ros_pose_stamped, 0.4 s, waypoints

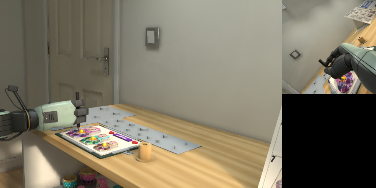R 375 -402 908, 97 22 -8, 23 -96 13, 5, tips 20 43 148, 29 68 149, 4 66 149, -16 63 145. Camera -414 -1090 1140, 86 48 -18, 49 -87 3
pose: {position: {x: 0.3753, y: -0.4022, z: 0.9075}, orientation: {x: -0.725, y: -0.131, z: -0.676, w: 0.032}}
gripper: {position: 0.0054}
thumb: {thumb_x: 0.0197, thumb_y: 0.0428, thumb_z: 0.1480}
index: {index_x: 0.0286, index_y: 0.0680, index_z: 0.1492}
middle: {middle_x: 0.0044, middle_y: 0.0664, middle_z: 0.1492}
ring: {ring_x: -0.0160, ring_y: 0.0635, ring_z: 0.1447}

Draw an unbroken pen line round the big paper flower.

pose: {position: {x: 0.3743, y: -0.4007, z: 0.9074}, orientation: {x: -0.725, y: -0.131, z: -0.676, w: 0.033}}
gripper: {position: 0.0000}
thumb: {thumb_x: 0.0211, thumb_y: 0.0693, thumb_z: 0.1377}
index: {index_x: 0.0264, index_y: 0.0525, index_z: 0.1431}
middle: {middle_x: 0.0053, middle_y: 0.0575, middle_z: 0.1446}
ring: {ring_x: -0.0157, ring_y: 0.0614, ring_z: 0.1440}
